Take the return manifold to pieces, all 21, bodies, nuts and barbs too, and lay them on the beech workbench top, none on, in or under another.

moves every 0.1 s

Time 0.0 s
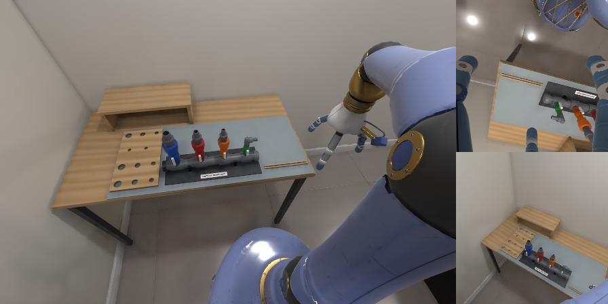C552 R576611341499600499400499509142t500418647i571541647m429541647e546530269

hold
R500497500
R500490500e500491500
R500481500e500482500
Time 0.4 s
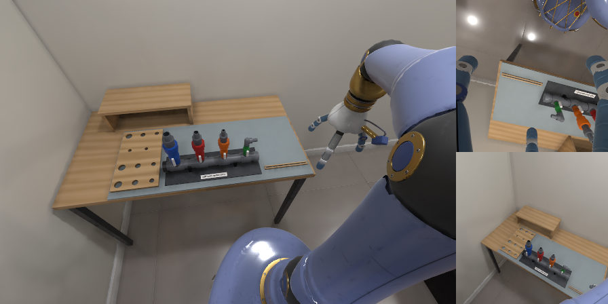C552 R576610341499600500400499509142t500418647i571541647m429541647e546531268

R500476500e500477500
R500475500e500478500
R500477500e500478500
R500484500e500478501
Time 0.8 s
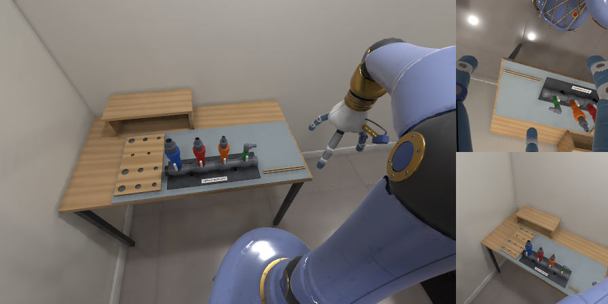C552 R576609342499600500400499509142t500418647i571541647m429541647e546531268

R500492500
hold
hold
hold
hold
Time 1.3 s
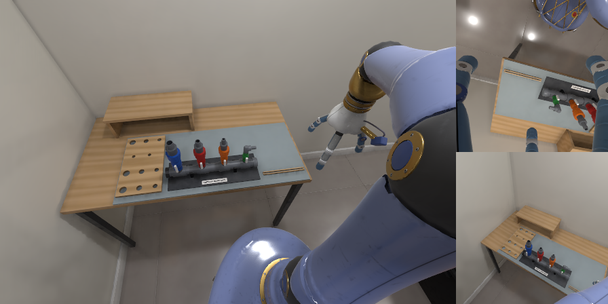C552 R576610341499600499400499509142t500418647i571541647m429541647e546530269

hold
B502504501
B505511504
B509519506
B512527509
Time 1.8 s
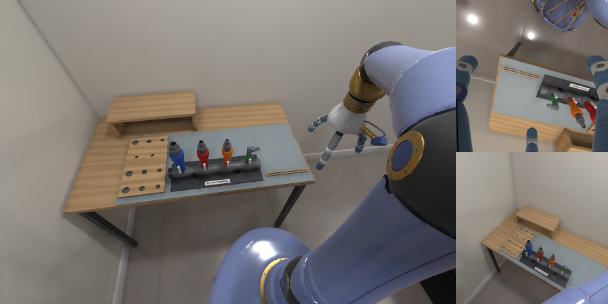C552 R576610342499600500400499509142t500418647i571541647m429541647e546530269

R500500500 B516535511
B519542513
B522548515
B524553517
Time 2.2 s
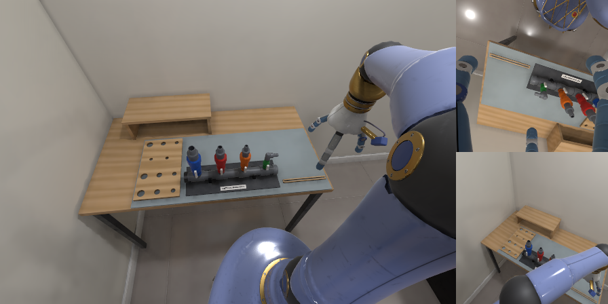C552 R576611341499600500400499509142t500418647i571541647m429541647e546530269

B526558519
B527562520
B529565520
B530567521
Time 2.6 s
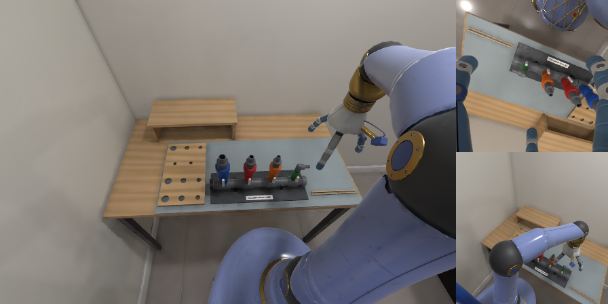C552 R576610341499600500400499509142t500418647i571541647m429541647e542530271

B530567521
B530566521
B529565520
B528563520
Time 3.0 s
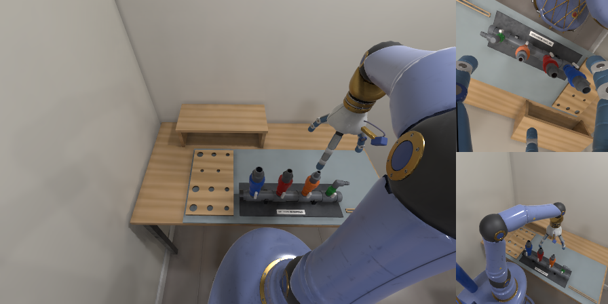C552 R576610341499600499400499509142t500418647i571541647m429541647e546530268

B526559519
B525555517
B522549515
B519542514
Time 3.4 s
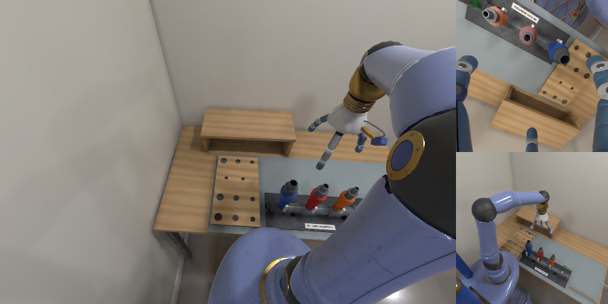C552 R576610341499600499400499509142t500418647i571541647m429541647e546529268

B516535512
B513528509
B509521506
B505511503
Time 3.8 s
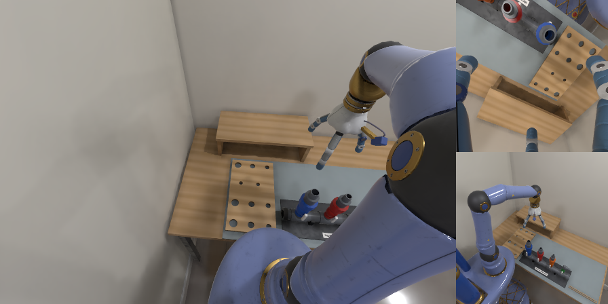C552 R576610341499600499400499509142t500418647i571541647m429541647e547529268

hold
hold
hold
hold
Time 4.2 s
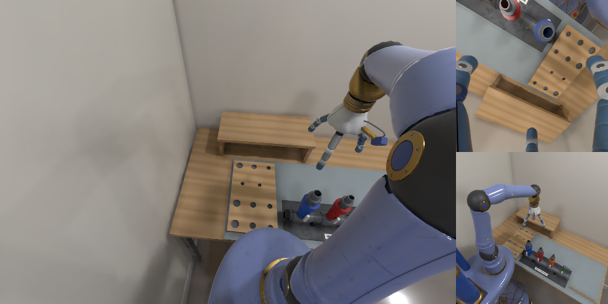C552 R576610341499600499400499509142t500418647i571541647m429541647e546530269

R500509493500505500500t500504500i496498500m504498500
R500520486500511500500t500510500i491495500m508495500
R499527481500515500500t500512500i490494500m510494500
R498529479500517500500t500510500i491495500m509495500
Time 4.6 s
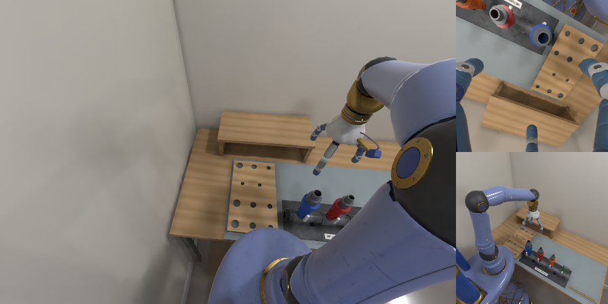C552 R576616338499600500402499519133t500425647i564537647m435537647e546529266

R498531478500518499500t500507500i491495500m509495500
R498531478501518499500t500505500i491495500m509495500
R499531478500517500500t500505500i491495500m509495500
R499532479500517500500t500506500i491495500m509495500
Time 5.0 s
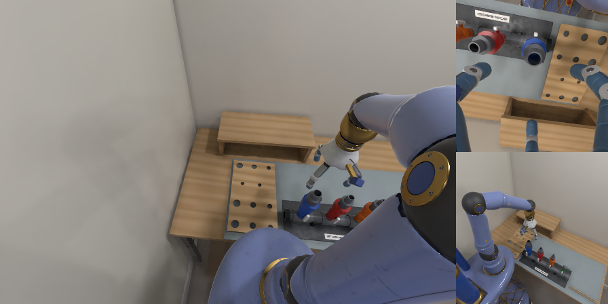C552 R575631328500600500411500546107t500436647i552530647m448530647e546529263

R499531483500513500500t500507500i491495500m509495500
R499527489500508500500t500508500i491494500m509495500
R500516495500504500500t500508500i490494500m510494500
Rt500508500i490494500m510494500
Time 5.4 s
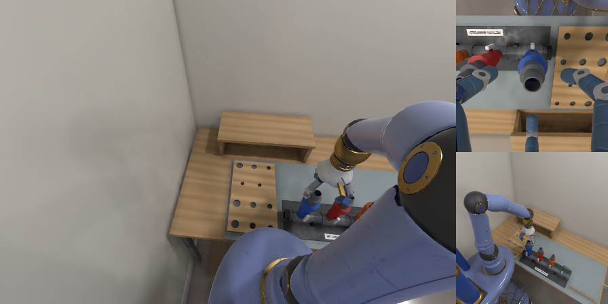C552 R575641323500600500418500558088t500444647i543525647m457525647e546529265

Rt500508500i496498500m504498500
Rt500508500i495497500m505497500
Rt500510500
Rt500503499i493496498m506496498
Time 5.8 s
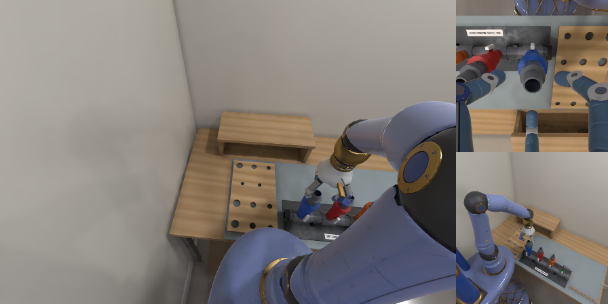C552 R575642322500600500419500558070t500453647i536520647m464521647e546529265

Rt500512497i482490494m518490494
R500500501t500504500i500501500m500500499
Rt500510499i493496499m507496499
Rt500498501i509505503m491505503
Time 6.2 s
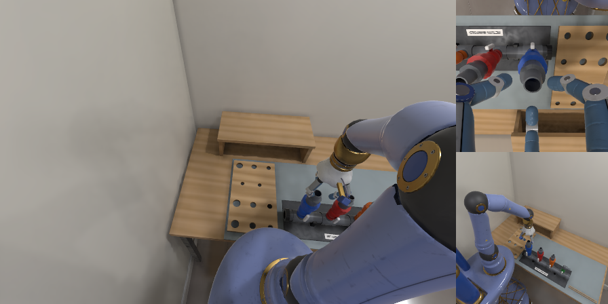C552 R575642323500600500419500558051t500463646i527516645m472516645e546529265

hold
hold
hold
hold
